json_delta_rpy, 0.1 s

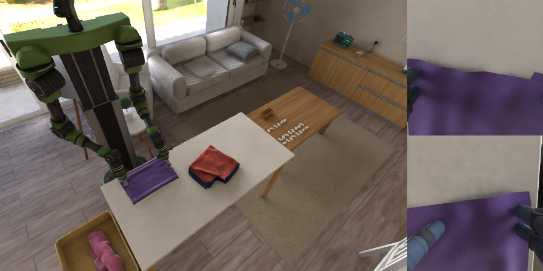R 345 -107 797, -1 0 -100, -100 5 1, 78, tips 0 -44 145, 12 52 147, -12 52 147. L 367 195 794, -4 0 -100, 100 7 -4, 126, tips 0 85 141, 12 -71 147, -12 -71 147. Base. Camera 1217 -205 2140, -49 45 -75, 62 78 5

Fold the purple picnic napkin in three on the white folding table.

{"right": {"position": {"x": -0.1, "y": 0.1, "z": 4.4}, "grip": 0.63}, "left": {"position": {"x": 0.0, "y": -0.1, "z": 4.5}}}
